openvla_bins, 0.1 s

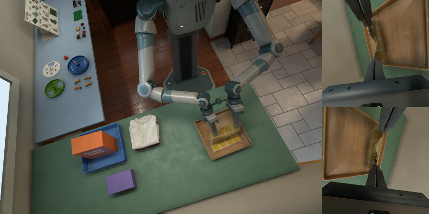R 335 163 1094, 40 79 46, 21 42 -89, 3. L 465 114 1091, 27 85 46, -10 -45 89, 3. Base. Camera 1244, -16 -37 -91

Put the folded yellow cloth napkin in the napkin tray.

127 126 133 128 128 128 0 127 126 133 126 128 129 0 128 128 128
